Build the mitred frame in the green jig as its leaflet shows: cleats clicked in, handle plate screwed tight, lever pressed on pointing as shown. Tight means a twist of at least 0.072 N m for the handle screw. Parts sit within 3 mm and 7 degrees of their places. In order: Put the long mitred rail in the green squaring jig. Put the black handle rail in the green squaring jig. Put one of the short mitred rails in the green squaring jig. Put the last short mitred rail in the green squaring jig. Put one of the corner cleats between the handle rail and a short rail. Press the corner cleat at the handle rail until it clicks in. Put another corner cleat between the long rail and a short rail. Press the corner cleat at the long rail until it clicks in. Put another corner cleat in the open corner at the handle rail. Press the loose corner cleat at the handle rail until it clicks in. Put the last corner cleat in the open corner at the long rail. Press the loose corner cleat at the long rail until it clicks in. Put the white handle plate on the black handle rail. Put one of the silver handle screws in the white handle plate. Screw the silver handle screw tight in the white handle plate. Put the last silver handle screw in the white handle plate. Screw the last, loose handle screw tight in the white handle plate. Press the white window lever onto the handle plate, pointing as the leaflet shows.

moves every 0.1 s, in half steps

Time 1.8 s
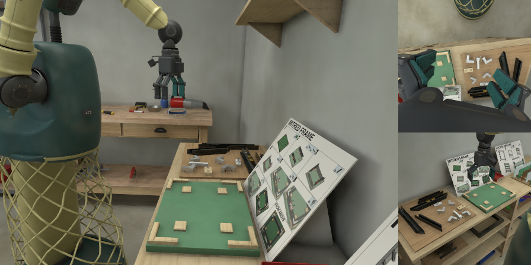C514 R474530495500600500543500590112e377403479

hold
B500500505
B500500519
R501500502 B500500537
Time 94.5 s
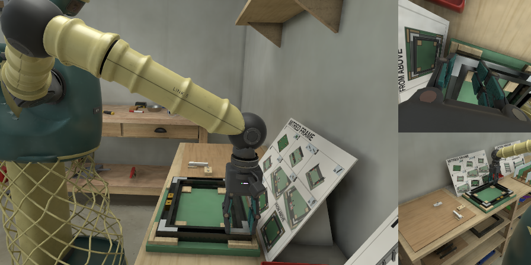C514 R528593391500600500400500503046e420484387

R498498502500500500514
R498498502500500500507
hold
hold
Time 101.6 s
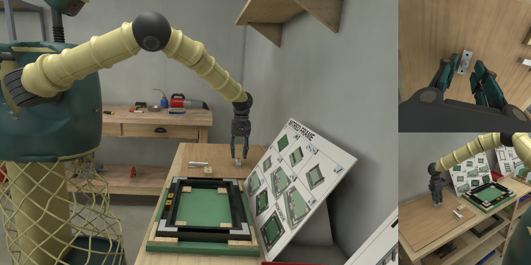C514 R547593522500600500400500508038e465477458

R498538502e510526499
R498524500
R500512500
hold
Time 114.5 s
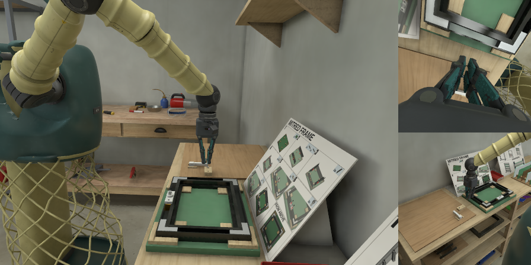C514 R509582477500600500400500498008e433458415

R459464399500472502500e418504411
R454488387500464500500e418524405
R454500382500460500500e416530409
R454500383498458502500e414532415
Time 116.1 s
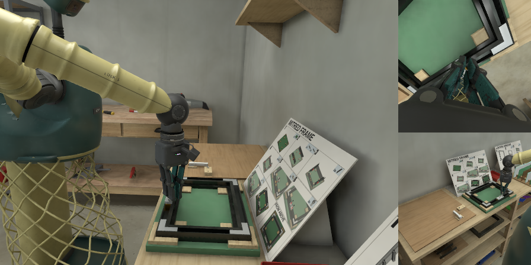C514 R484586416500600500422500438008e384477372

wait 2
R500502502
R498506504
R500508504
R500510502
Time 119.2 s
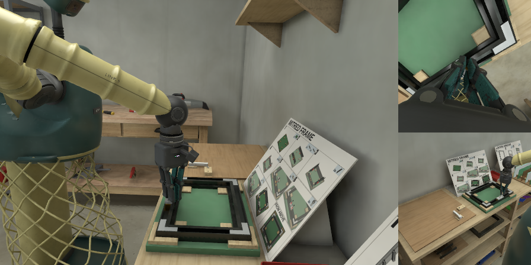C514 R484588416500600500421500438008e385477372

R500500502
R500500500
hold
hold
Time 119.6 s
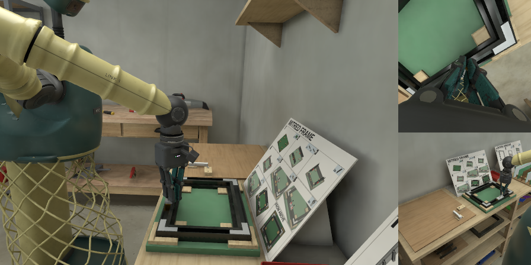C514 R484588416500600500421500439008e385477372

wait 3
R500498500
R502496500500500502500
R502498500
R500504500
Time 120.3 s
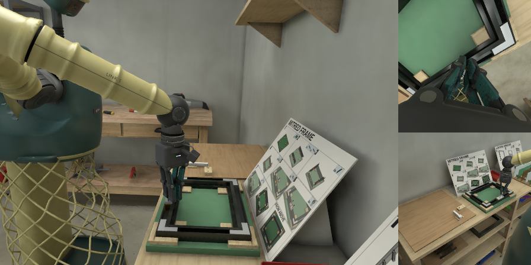C514 R484588416499600500421500439008e386477373

R498508500
R498508502
R500508502
R500508502
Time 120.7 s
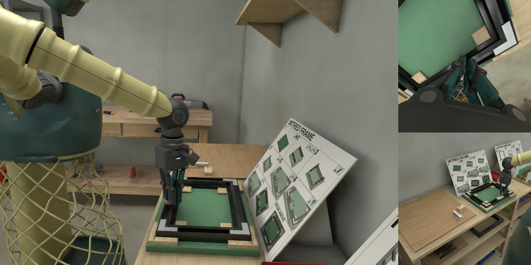C514 R484590416499600500421500438008e386477373

R500506500
R500500502
hold
hold
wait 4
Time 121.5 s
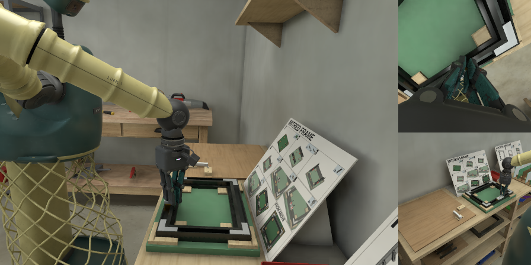C514 R484590416499600500421499438008e387477373

R500498502
hold
R500500504
R498504502
R500498502
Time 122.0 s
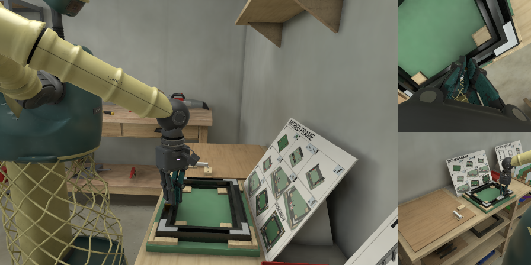C514 R484590416500600500421500438008e387477373

hold
R500500502
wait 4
R498498502
hold
R498498502502500498500
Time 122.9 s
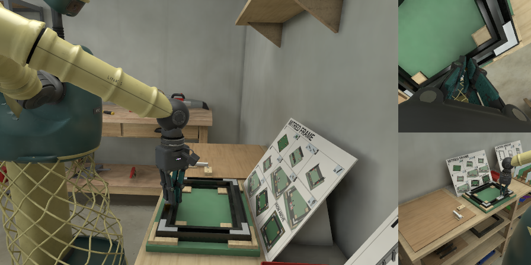C514 R484590416500600500421500438008e387477373

R498502502
R500506502500500500500
R500508502
R500498502
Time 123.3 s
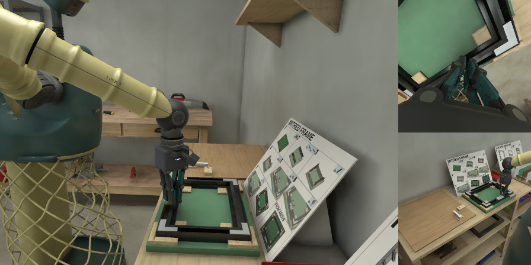C514 R484590416500600500421500438008e386477373

hold
hold
hold
hold
hold
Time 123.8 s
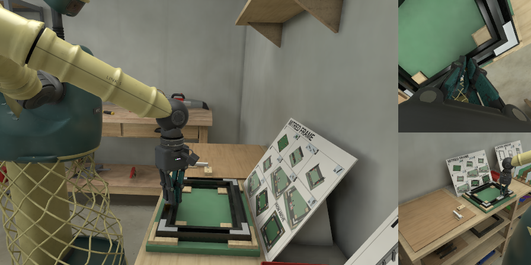C514 R484590416500600500421500438008e386477373

hold
R498496500
hold
R498502500
R498506500
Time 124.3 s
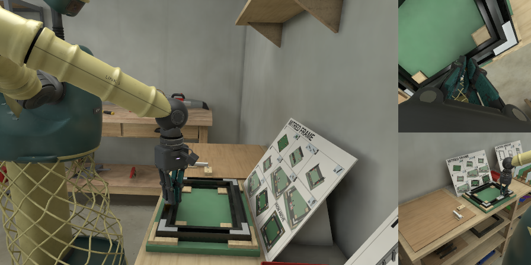C514 R484589416500600500421500438008e386477373

R500506502
R500500502
hold
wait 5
R500496502
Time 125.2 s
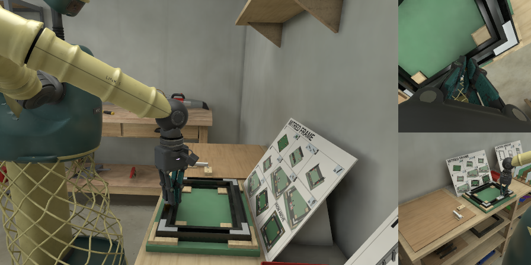C514 R484590416500600500421500438008e386477373

R498494504
R498498504
R500504502
R500498502500500500500
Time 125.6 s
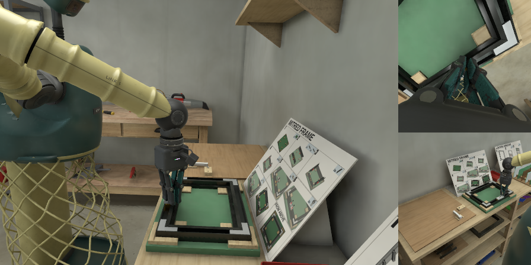C514 R484590416500600500421500438008e386477373

hold
hold
hold
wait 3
R500500502
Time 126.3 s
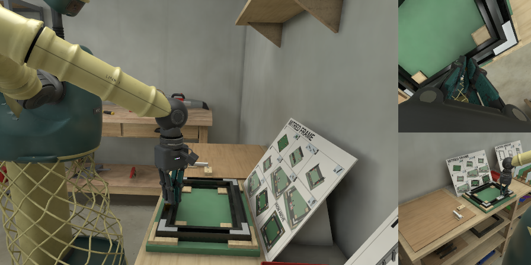C514 R484589416500600500421500438008e386476373

R500502502
hold
R498502502
R498502502
R498504502
hold
R500502502
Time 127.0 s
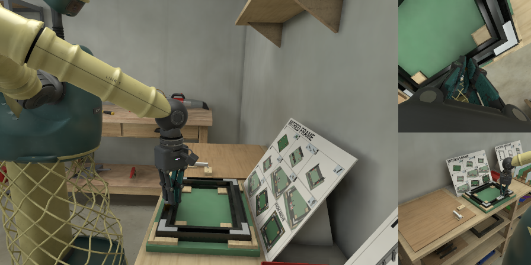C514 R484590416500600500421500438008e386477373

hold
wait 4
R500504500
R498502500
R498502502
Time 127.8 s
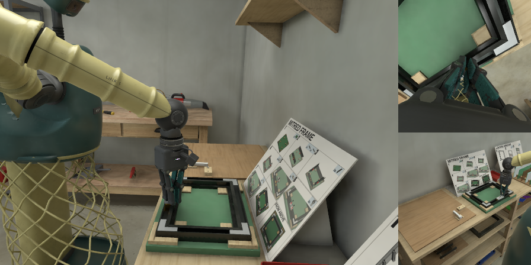C514 R484590416500600500421500438008e386477373

R498502504
hold
hold
R502504502
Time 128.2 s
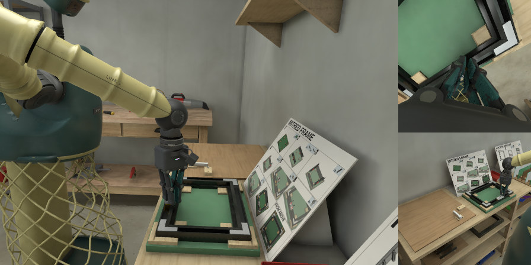C514 R484590416500600500421500438008e386476373

R502502502
R500502502
R500502500
R500502498
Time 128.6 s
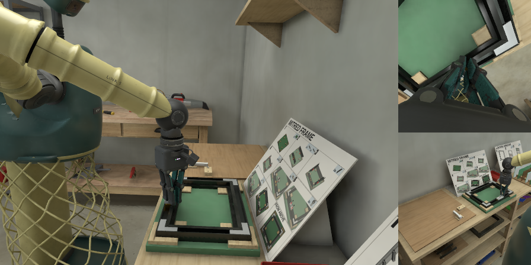C514 R484590416500600500421500438008e386476373

R498502498
R496502498
R494502499
R494502501
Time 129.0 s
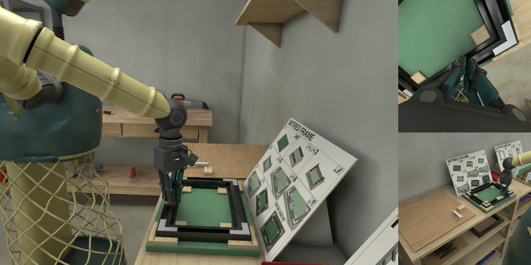C514 R483590416501600500421501438008e385477373

R496504504
R498502504
R499502506
R499502506
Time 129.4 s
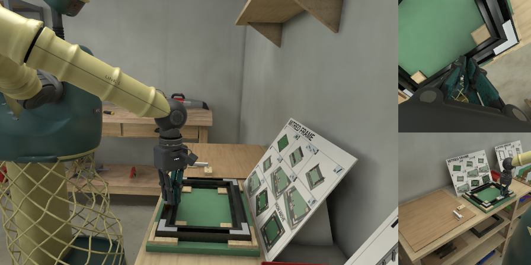C514 R483590416501600500421500438008e386476373

R499502506
R501502506
R503502506
hold
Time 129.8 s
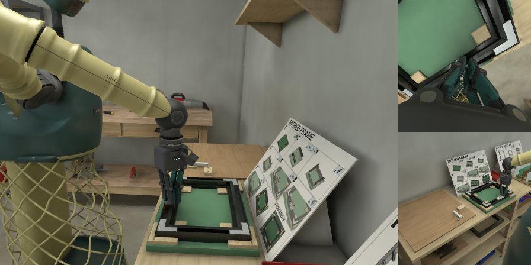C514 R483590416500600499421500438008e386476373

R502502502
R500500500502498500500
R500500500
R500502498500498500500
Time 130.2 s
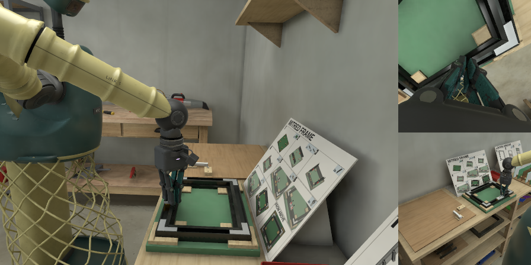C514 R484590416500600501422500438008e386476373

hold
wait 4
R502502500
R504502500
R504502500
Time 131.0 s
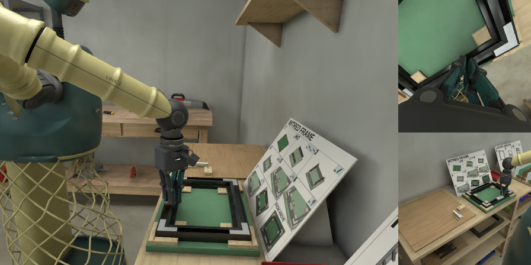C514 R484590416500600501422500437008e386476373

R504502500
R500500500
R498500500
R498500502
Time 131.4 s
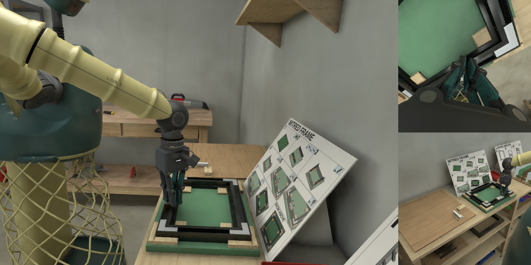C514 R484591415500600500422500437008e386477373

R498502502
R500504502
R500506502
hold
R500504500
R498502500502500500500
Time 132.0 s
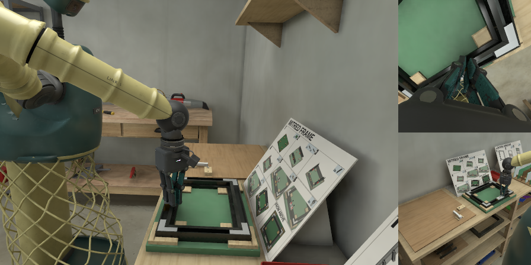C514 R484591415500600501422500437008e387477373

hold
hold
R500502502
hold
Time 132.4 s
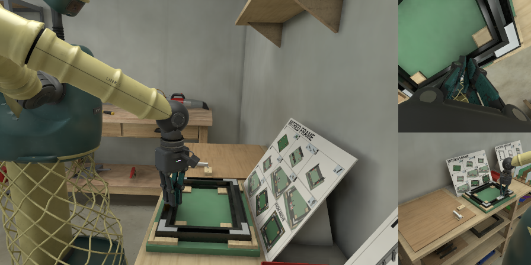C514 R484591415500600501422501437008e386477373

R500502500
R498502498
R496502500
R498502502
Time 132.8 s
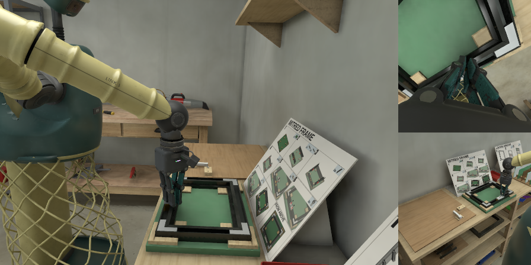C514 R484591415500600501422501437008e386477373

R498504504
hold
R501502506
hold
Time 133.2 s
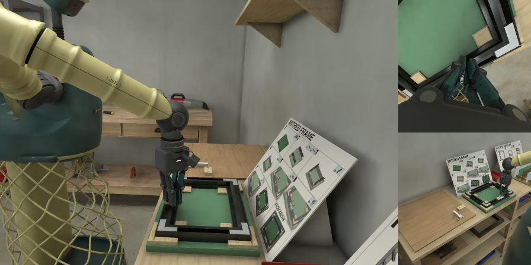C514 R484591416500600501422501437008e387477373

R500502502
R502502502
R504502500
hold
R500502498
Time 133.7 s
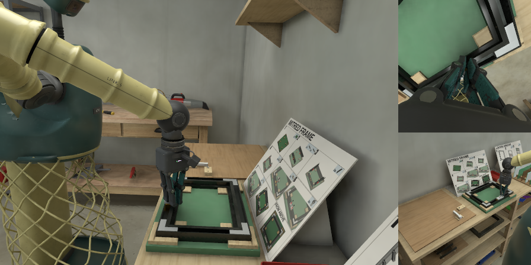C514 R484591416500600502423501437008e387477373

R500502496
R499502494
hold
R496502498
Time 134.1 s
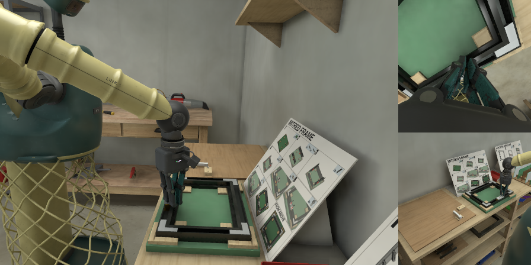C514 R484591415500600502422501437008e386477373

R494502499
hold
R494504501500500502500
R496504502500502502500
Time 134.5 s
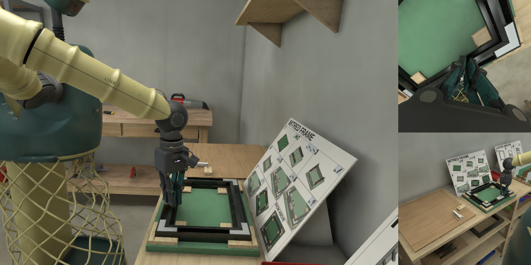C514 R484591415500600502422502437008e386477373

hold
R498502504498502502500
R500502504498504500500
hold
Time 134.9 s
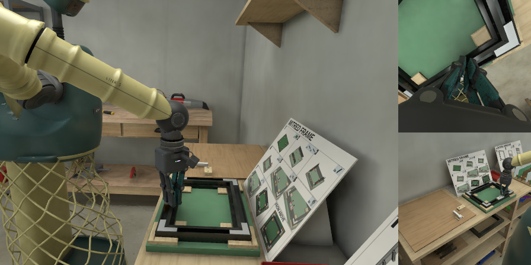C514 R484591415500600501421501439008e386476373

R502502502500502500500
R502502500
hold
R500502502
R500502504
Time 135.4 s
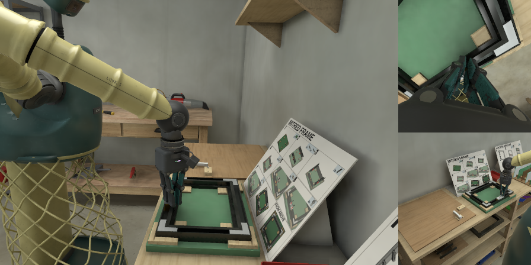C514 R484591415500600501420501440008e387476373

R501502506
R501502506
R501502508
R503502508
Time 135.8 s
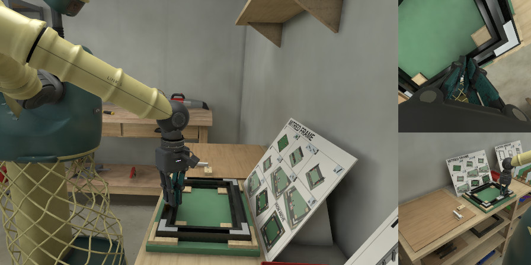C514 R484591416500600501420500440008e387476374

R500500502
hold
hold
hold
hold
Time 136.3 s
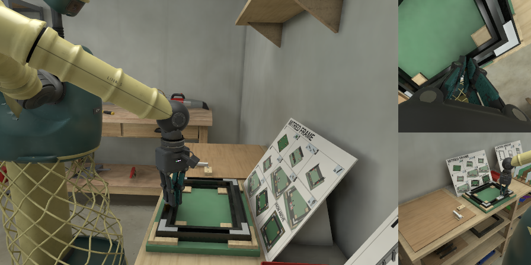C514 R484591416500600501420500440008e387476373

R494498499498540500500
R488498495498582500500e495480506
R486496495498596500500e493478507
R486496499498598500500e497476510
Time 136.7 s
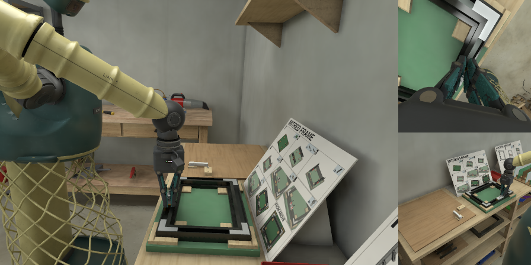C514 R482591414500600500400500494008e386473374

R486498503498600500500e499472512
R486498505500600500500e503470516
R491498509500598500500e508466519
R493498511500592500514e510468521
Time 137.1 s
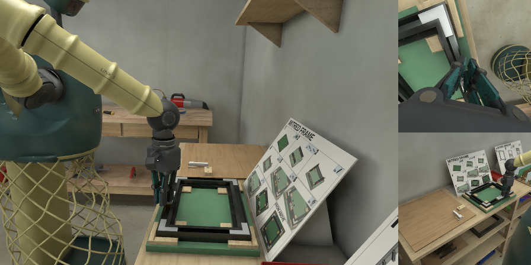C514 R478590416500600500423500564008e386466378

R499498506500558500505
R502500502500520500500
hold
R502500500500494500500
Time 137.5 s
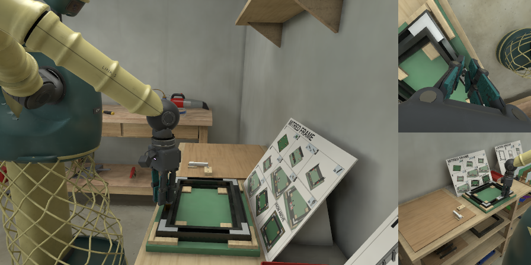C514 R478590416500600500435500576013e387463380

R506500496500458500500
R509502491500420500500e490532479
R511504491500404500500e492540477
R513504493500400500500e496534482
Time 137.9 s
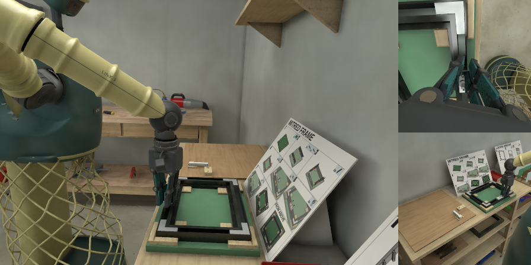C514 R480591415500600500407500536013e386469376

R516502499500400500500e498542480
R516498503500400500500e498540482
R514498505500400498500e503528490
R515500509500398498500e507522493
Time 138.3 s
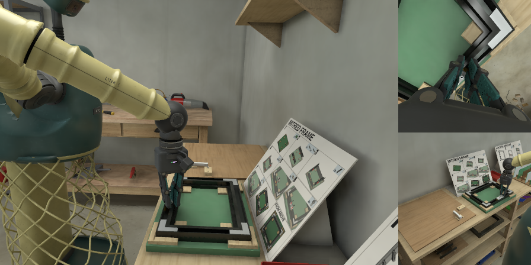C514 R484591415500600500412500452013e386476373

R511500509500414500494
R505500508500452500500
R502498504
hold
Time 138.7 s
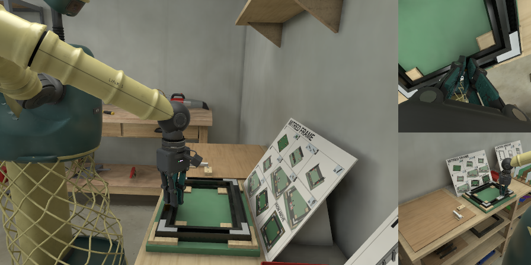C514 R485591416500600500431500428008e387478373

R498498500500518500500e503480510
R492498495500558500497e504456520
R487498491500590500500e500456518
R483498493500602500500e497468514
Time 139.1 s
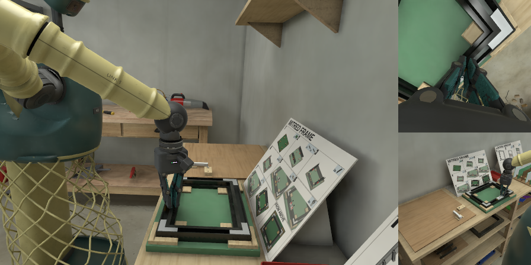C514 R483591414500600500409500459008e388472376

R484496497500604500500e497470514
R484496501500602500500e499468516
R484496505500600500500e504466520
R487498509500600502500e508464523
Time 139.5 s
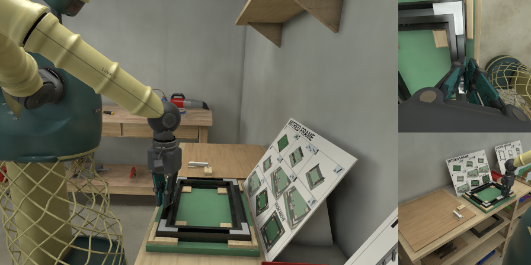C514 R479591414501600500407500536008e387464379

R489498511500598502500e512462527
R495496508500570500500e512470523
R500498504500528500500e505488510
R502498500500506500500
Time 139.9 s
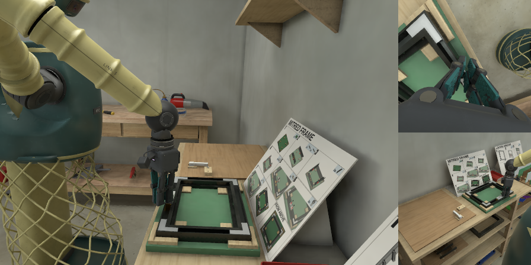C514 R477591416500600500436500576008e389459383

hold
hold
R500500502500500500500
hold
hold
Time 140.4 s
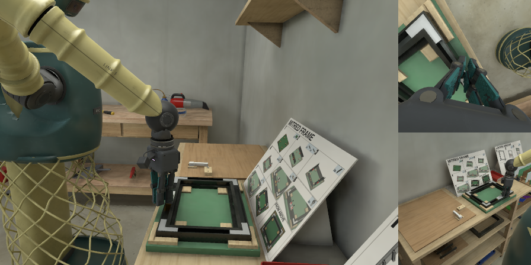C514 R477591416500600500436500577008e389458383

hold
hold
R500498500500500500505
hold
R500498502
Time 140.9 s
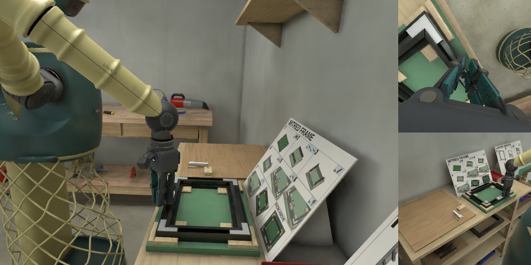C514 R477591416500600500436500577013e389459383

hold
R504500500500476500500
R510500495500436500500e492528481
R513500493500408500500e492538475
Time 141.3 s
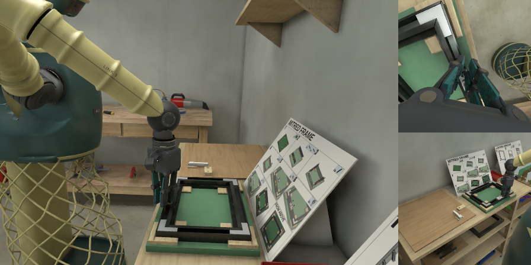C514 R479591415500600500415500553013e388461381

R516500495500400500500e494538476
R516500499500396500500e496536478
R516500503500396498500e498534482
R516500503500396498500e503528488
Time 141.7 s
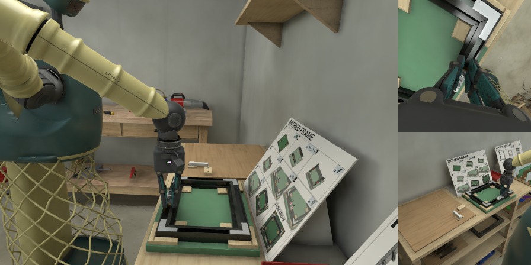C514 R483591415500600500403500476013e388469377

R515500507500396500500e505526490
R515500511500404500494e505524492
R509500507500440500500
R502498504
